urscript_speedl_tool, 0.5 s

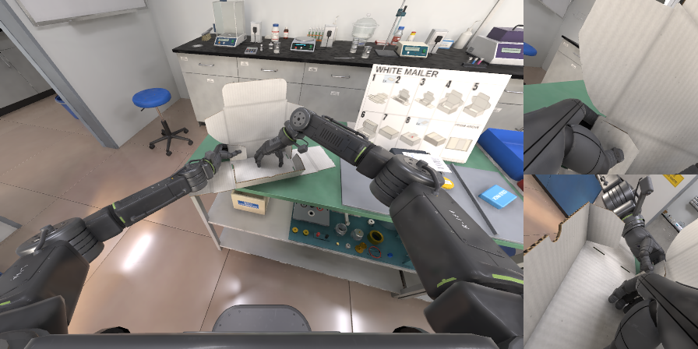R 30 457 460, -1 100 1, -100 -1 1, 66, tips 13 0 105, 17 78 105, 3 79 105, -11 79 102, -23 79 90. L -87 426 503, 88 26 40, 41 3 -91, 2, tips 13 -33 103, 16 -48 104, 3 -47 106, -10 -46 103, -23 -46 92. Base. Head 0 48. Camera 1272, 0 74 67, 100 0 0

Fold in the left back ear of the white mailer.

speedl(in_tool([0.000, 0.000, 0.000, 0.00, 0.00, 0.00]), a=5) # right
rq_move(96) # right
set_thumb([0.000, 0.000, 0.000]) # right
set_index([0.000, 0.000, 0.000]) # right
set_middle([0.000, 0.000, 0.000]) # right
set_ring([0.000, 0.000, 0.000]) # right
set_little([0.000, 0.000, 0.000]) # right
speedl(in_tool([0.007, -0.007, -0.004, 0.01, 0.01, 0.03]), a=5) # left
rq_move(255) # left
set_thumb([0.000, 0.000, 0.000]) # left
set_index([0.000, 0.000, 0.000]) # left
set_middle([0.001, 0.001, -0.002]) # left
set_ring([0.000, 0.000, 0.000]) # left
set_little([0.002, 0.002, -0.001]) # left
set_base([0.000, 0.000, 0.000])
set_head([0.00, 0.00])
